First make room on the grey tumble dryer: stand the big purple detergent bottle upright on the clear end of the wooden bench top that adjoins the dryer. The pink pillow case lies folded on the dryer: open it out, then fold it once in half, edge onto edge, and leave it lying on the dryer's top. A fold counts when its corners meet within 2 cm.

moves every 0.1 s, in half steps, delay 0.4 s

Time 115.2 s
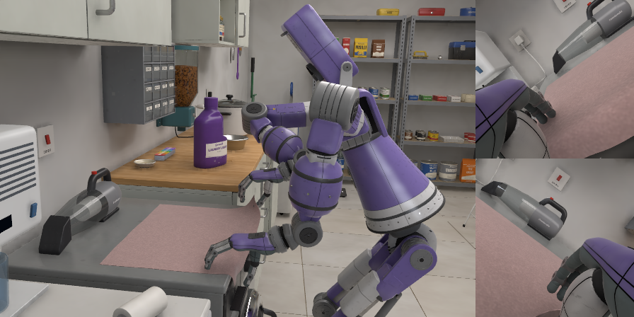C513 R510618621458591502410458505031t515522624i521568626m504567626r487569622e514558676 L495632519455589504589545492088t515505624i521402625m504401626r488401621e551529507

R506504500t500505500i500494500m500494500r500494500e500494487
R506502500t500505500i500494500m500494500r500494500e499492489 L500500500
R506502500t500505500i500494500m500494500r500494500e499492489 Lm499501500
R506504500t500506500i500494500m500494500r500494500e500494487
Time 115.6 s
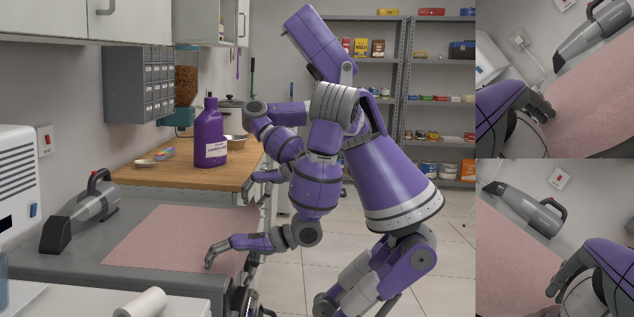C513 R511619621458591502410458504018t515528625i521561626m504559626r487562622e514556674 L495632519455589504589545492089t515505624i521402625m504401625r488401621e551529507

R504502499t500506500i500494499m500494499r500494499e503496486
R504502499t500506499i500493498r500494499e501496490
R504502499t500506500r500495500e501496492
Rt500507500e500496494
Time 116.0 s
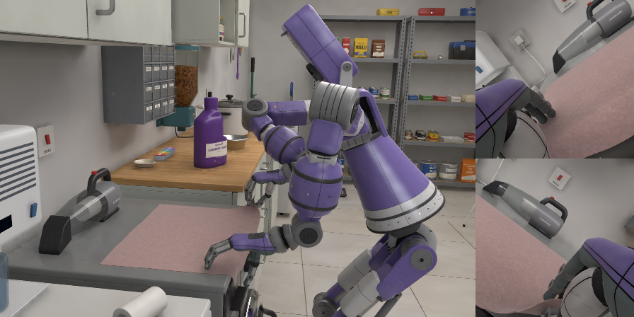C513 R513620621458591502410458504004t515534625i521554626m504552626r487555622e514554671 L495632519455589504589546492089t515505624i521402625m504401625r488401621e551529507

Rt501511496i499494498m500496498
Rt503528488i497484493m501491496 Lm501501500
Rt505541477i496475488m502487493
Rt506543474i495475486m502487492
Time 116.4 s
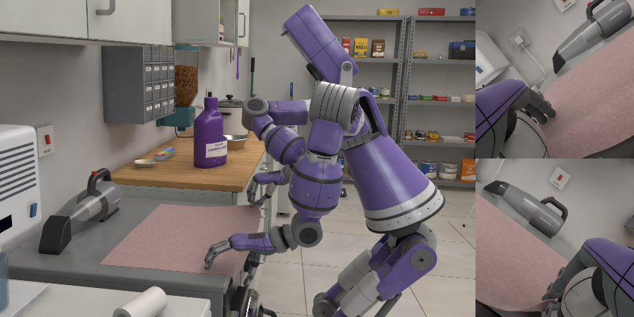C513 R514620621458591502410458504000t515537625i522550626m504548626r487548622e514553669 L495632519455589504589545492088t515505624i521402625m504401625r488401621e551529507

Rt506541475i494477487
hold
Ri496475486
Rt507541475
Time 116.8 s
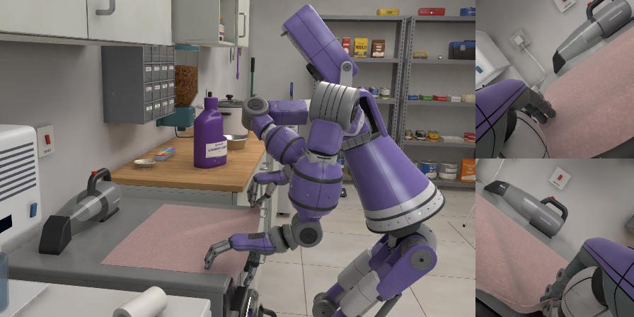C513 R514620621458591502410458504000t515540624i524548625m504547626r487547622e514553669 L495632519455589504589546492088t515505624i521402625m504401625r488401621e551529507

Lm500501500
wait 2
L497502501m499501500
L494502500
L489502501
L489502502
L493502502
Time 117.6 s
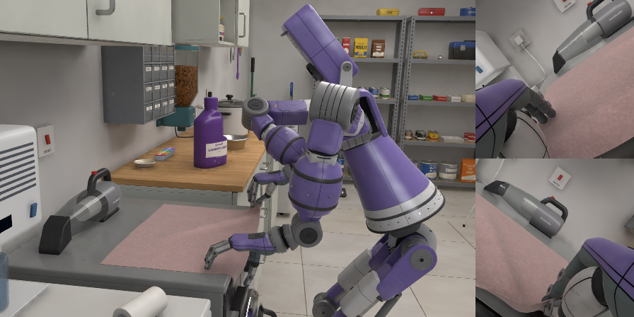C513 R514620621458591502410458504000t514541624i521548625m503547625r487547622e514553669 L495632519455589504589546493088t515505624i521402625m504402625r488401621e551529507

Lm501500500
L498500499
hold
hold
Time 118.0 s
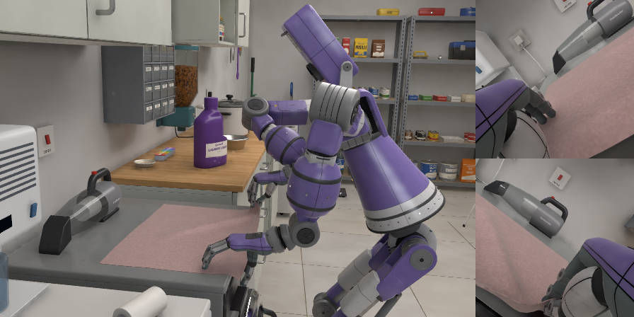C513 R514620621458591502410458504000t514541624i521548625m503547625r487547622e514553669 L493632519454589504589546493088t515505624i521402625m503402625r488401621e551529507

hold
Lm500500501
hold
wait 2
L500496500
